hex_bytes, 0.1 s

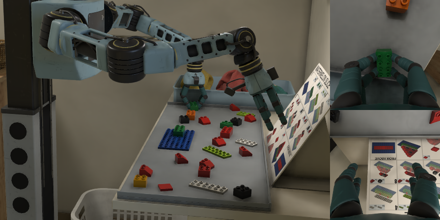R 301 384 1400, 48 88 -7, 13 0 99, 112, tips 19 -66 131, 19 66 131, -19 66 131, -19 -66 131. L 125 533 2087, 0 100 0, -100 0 -5, 19, tips 19 16 131, 19 -20 131, -19 -19 131, -19 17 131. Base. Camera 559, 1 26 97, 100 -3 0

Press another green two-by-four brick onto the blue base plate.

8008008008008008000008008008008008008008008008008008008008038007D3800800800F858007EF7F88008167EC8008167EA8007EE7EF800800800
